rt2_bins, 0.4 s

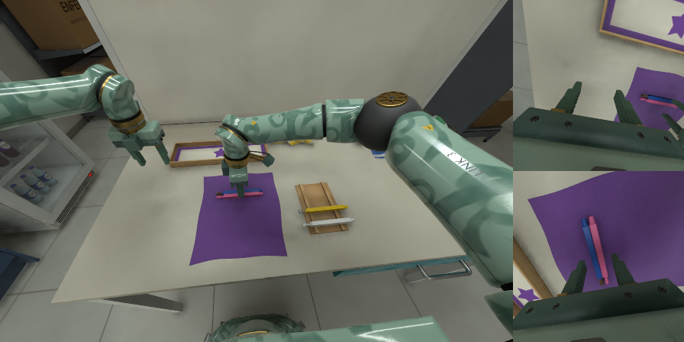R 505 11 852, 0 0 -100, -100 0 0, 46. L 563 262 940, 0 0 -100, 0 -100 0, 60. Base. Head -6 49. Camera 170 -7 1308, 66 -6 -75, -10 -100 0

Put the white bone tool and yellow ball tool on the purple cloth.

0 126 126 129 128 128 128 137 128 128 128 128 128 128 116 128 128 128 128 128
